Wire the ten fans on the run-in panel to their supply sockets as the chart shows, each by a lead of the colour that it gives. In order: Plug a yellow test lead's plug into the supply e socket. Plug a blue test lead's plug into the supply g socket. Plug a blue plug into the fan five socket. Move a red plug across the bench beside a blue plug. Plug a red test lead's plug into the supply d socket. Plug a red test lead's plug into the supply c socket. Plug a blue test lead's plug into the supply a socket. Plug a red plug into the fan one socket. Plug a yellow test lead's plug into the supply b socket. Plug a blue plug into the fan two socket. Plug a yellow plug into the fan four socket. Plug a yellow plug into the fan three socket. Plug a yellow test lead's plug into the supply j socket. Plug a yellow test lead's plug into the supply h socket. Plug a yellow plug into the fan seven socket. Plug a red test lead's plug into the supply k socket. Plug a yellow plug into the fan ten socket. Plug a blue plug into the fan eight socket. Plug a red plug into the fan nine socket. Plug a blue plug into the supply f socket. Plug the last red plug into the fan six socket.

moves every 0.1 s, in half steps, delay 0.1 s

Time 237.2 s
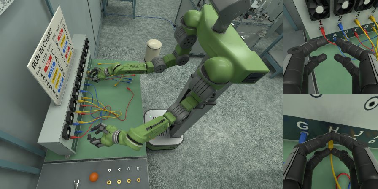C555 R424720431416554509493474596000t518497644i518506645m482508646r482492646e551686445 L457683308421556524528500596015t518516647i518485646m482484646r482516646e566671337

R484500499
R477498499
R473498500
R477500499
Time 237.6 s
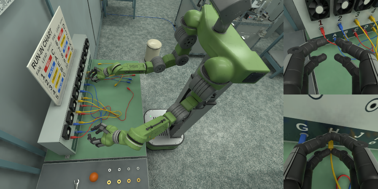C555 R422720431417555509493474596000t518497644i518506645m482508646r482492646e548685444 L457683308421556524528500596015t518516647i518485646m482484646r482516646e565671337

R481500500
R491500501
R499500502
R504500501
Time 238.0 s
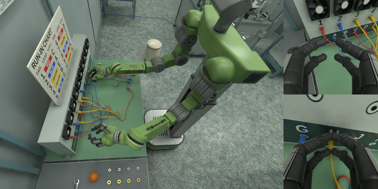C555 R422720431417555509493474596000t518497644i518506645m482508646r482492646e548685444 L457683308421556524528500596015t518516647i518485646m482484646r482516646e565671337

R504500501
R504500501
hold
hold
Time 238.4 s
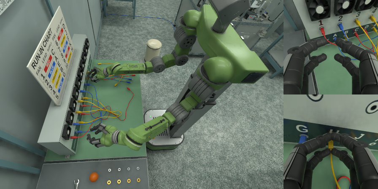C555 R422720431416554509493474596000t518497644i518506645m482508646r482492646e550686445 L456683308421556524528500596015t518516647i518485646m482484646r482516646e565671337

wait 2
R504500501
R506502502
hold
Rr500544464
